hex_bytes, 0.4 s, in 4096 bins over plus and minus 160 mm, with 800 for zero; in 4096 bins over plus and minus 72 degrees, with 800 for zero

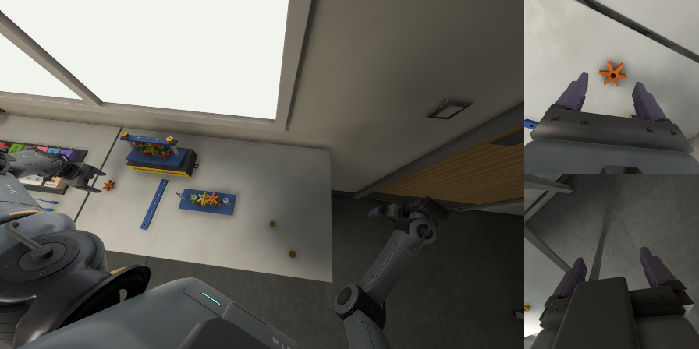R 510 747 92, 0 100 0, 89 0 -46, 94. L -771 785 266, 0 100 0, -8 0 100, 75. Base. Head 28 69. Camera 850, 0 93 36, 100 0 0

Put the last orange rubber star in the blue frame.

8008008008008008000008008008008008008003317E97FD805800800
